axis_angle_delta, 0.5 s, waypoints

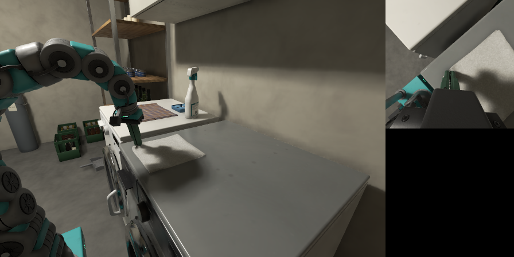R 397 62 867, 21 20 -96, 69 -72 0, 2. Camera 233 -537 1155, 53 77 -37, 83 -56 2

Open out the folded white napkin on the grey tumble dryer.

position: 0.9 -0.1 1.9; rotation: 0.39 -0.58 -0.72 3.7; gripper: 0.1
